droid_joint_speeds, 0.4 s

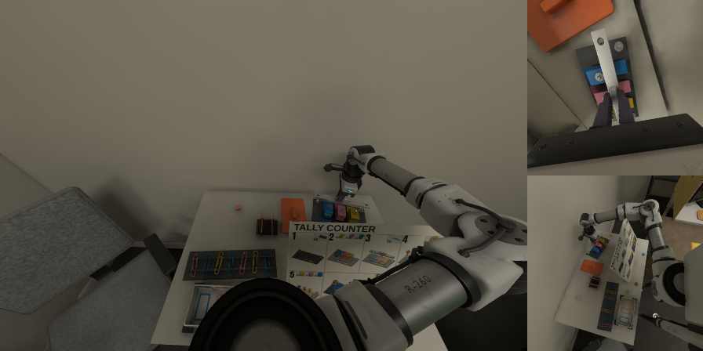R joints 75 100 -107 88 -79 73 -66, 713 -308 108, 0 0 -100, 97 -24 0, 11. Torso joints 679. Base. Camera 251 2 693, 71 2 -71, 2 -100 0

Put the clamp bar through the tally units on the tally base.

[-0.14, -0.12, -0.05, -0.29, -0.03, -0.02, -0.14, 1.00, 0.000, 0.000, 0.000, 0.000]
